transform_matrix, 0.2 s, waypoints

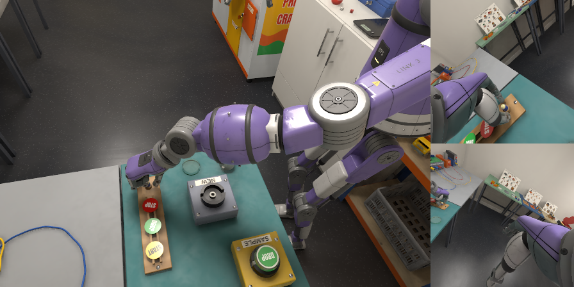R 400 -127 341, 0 0 -100, 100 0 0, 96, tips 15 -12 123, 21 106 124, 4 106 125, -13 107 122. L 645 278 32, 0 0 -100, -100 -6 0, 14, tips 15 -26 124, 15 -67 126, 7 -43 75, -10 -40 66. Camera 504 661 649, -4 -65 -76, -100 -1 7
right matrix: 0.000 1.000 0.001 0.400 1.000 0.000 0.000 -0.127 0.000 0.001 -1.000 0.341; gripper: 0.096; thumb: 0.015 -0.012 0.123; index: 0.021 0.106 0.124; middle: 0.004 0.106 0.125; ring: -0.013 0.107 0.122
left matrix: 0.061 -0.998 -0.004 0.645 -0.998 -0.061 0.001 0.278 -0.002 0.004 -1.000 0.032; gripper: 0.014; thumb: 0.015 -0.026 0.124; index: 0.015 -0.067 0.126; middle: 0.007 -0.043 0.075; ring: -0.010 -0.040 0.066

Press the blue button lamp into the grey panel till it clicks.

right matrix: 0.000 1.000 0.001 0.400 1.000 0.000 0.000 -0.126 0.000 0.001 -1.000 0.341
left matrix: 0.061 -0.998 -0.004 0.645 -0.998 -0.061 0.002 0.278 -0.002 0.004 -1.000 0.032; gripper: 0.006; thumb: 0.015 -0.031 0.124; index: 0.016 -0.061 0.126
